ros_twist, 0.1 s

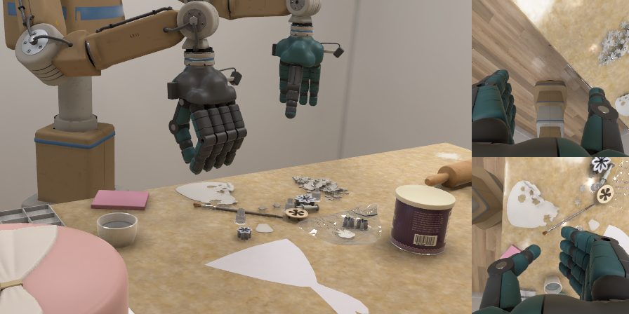R 529 -464 121, 6 -2 -100, 85 -52 6, 40, tips 0 -34 180, 43 31 184, 14 31 184, -14 31 184, -43 31 184. L 665 -9 155, 0 0 -100, 0 -100 0, 156, tips 0 97 180, 43 -93 183, 14 -93 183, -14 -93 183, -43 -93 183. Camera 815 -1515 456, -19 94 -30, 97 22 6

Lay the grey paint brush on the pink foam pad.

right_twist: {linear: {x: 0.006, y: -0.003, z: -0.103}, angular: {x: 0.15, y: 0.19, z: -0.07}}
right_gripper: {position: 0.040}
right_thumb: {thumb_x: 0.000, thumb_y: 0.000, thumb_z: 0.000}
right_index: {index_x: 0.000, index_y: 0.000, index_z: 0.000}
right_middle: {middle_x: 0.000, middle_y: 0.000, middle_z: 0.000}
right_ring: {ring_x: 0.000, ring_y: 0.000, ring_z: 0.000}
right_little: {little_x: 0.000, little_y: 0.000, little_z: 0.000}
left_twist: {linear: {x: 0.000, y: 0.000, z: 0.000}, angular: {x: 0.00, y: 0.00, z: 0.00}}
left_gripper: {position: 0.156}
left_thumb: {thumb_x: 0.000, thumb_y: 0.000, thumb_z: 0.000}
left_index: {index_x: 0.000, index_y: 0.000, index_z: 0.000}
left_middle: {middle_x: 0.000, middle_y: 0.000, middle_z: 0.000}
left_ring: {ring_x: 0.000, ring_y: 0.000, ring_z: 0.000}
left_little: {little_x: 0.000, little_y: 0.000, little_z: 0.000}
